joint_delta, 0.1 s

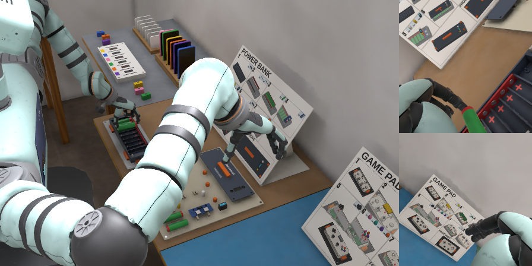R joints 112 80 -77 110 -120 95 -151, 478 -222 489, 0 0 -100, 100 0 0, 81, tips 13 -10 103, 18 89 104, 3 89 105. L joints 16 100 -70 116 -3 -27 120, 302 476 59, 0 -1 -100, -99 -13 0, 41, tips 12 -2 105, 13 -74 105, 5 -38 53. Torso joints 315. Base. Camera 218 -818 1064, 20 75 -63, 97 -24 2

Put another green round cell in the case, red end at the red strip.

L486480504483510464536485t501487500i500514499m500500500 B500500500
